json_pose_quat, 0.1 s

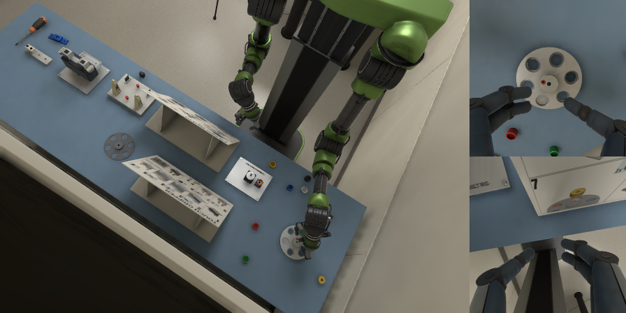R 286 -101 91, 0 0 -100, -9 -100 0, 41, tips 0 -29 146, 12 29 146, -12 29 146. L 602 367 71, -1 -1 -100, 76 64 -1, 43, tips 0 31 129, 12 -30 131, -12 -30 130. Base. Camera 904 68 1328, -34 -10 -93, -54 84 11
{"right": {"position": [0.286, -0.101, 0.091], "rotation": [0.000, 0.999, -0.043, 0.001], "gripper": 0.041, "thumb": [0.000, -0.029, 0.146], "index": [0.012, 0.029, 0.146], "middle": [-0.012, 0.029, 0.146]}, "left": {"position": [0.602, 0.367, 0.071], "rotation": [0.000, -0.422, -0.907, 0.006], "gripper": 0.043, "thumb": [0.000, 0.031, 0.129], "index": [0.012, -0.030, 0.131], "middle": [-0.012, -0.030, 0.130]}, "base": [0.000, 0.000, 0.000]}

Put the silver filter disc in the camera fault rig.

{"right": {"thumb": [0.000, -0.030, 0.145], "index": [0.012, 0.028, 0.147], "middle": [-0.012, 0.028, 0.147]}, "left": {"position": [0.604, 0.372, 0.065], "rotation": [-0.001, -0.418, -0.909, 0.001], "gripper": 0.045, "thumb": [0.000, 0.032, 0.129], "index": [0.012, -0.031, 0.131], "middle": [-0.012, -0.030, 0.131]}}
